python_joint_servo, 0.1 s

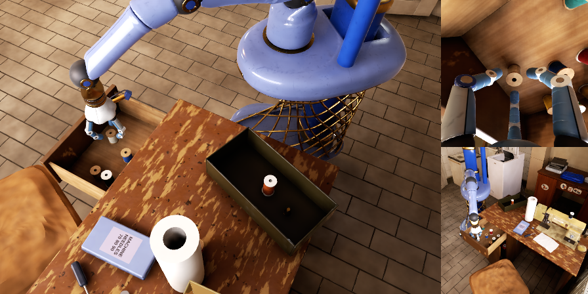R joints -9 71 -5 56 6 54 -73, 666 72 54, 0 0 -100, 23 97 0, 49, tips 0 -33 147, 28 16 147, -28 16 147. Torso joints 466. Camera 521 802 978, -16 -52 -84, -96 29 0
arm.servo_j([-0.163, 1.237, -0.096, 0.979, 0.111, 0.934, -1.278])
arm.gripper.move(0.049)
arm.move_thumb(0.000, -0.033, 0.147)
arm.move_index(0.028, 0.016, 0.147)
arm.move_middle(-0.028, 0.016, 0.147)
torso.move(0.466)

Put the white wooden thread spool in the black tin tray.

arm.servo_j([-0.162, 1.260, -0.094, 0.966, 0.110, 0.924, -1.278])
arm.move_middle(-0.028, 0.017, 0.147)
